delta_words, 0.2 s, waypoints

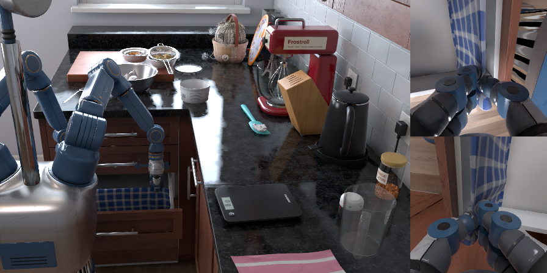R -170 1019 1619, 3 97 -23, -10 23 97, 0, tips 0 -10 116, 17 5 118, -16 6 119. L -525 1018 1580, 2 97 -22, 10 -22 -97, 0, tips 0 10 116, 15 -7 119, -16 -7 119. Camera 1664, 1 44 90, 100 -3 0

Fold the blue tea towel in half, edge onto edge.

R right 5 up 5 near 30 tipnear 4t500510494i498496498m501494497 L right 3 up 5 near 29 tipnear 4t500491495i499505497m501505497
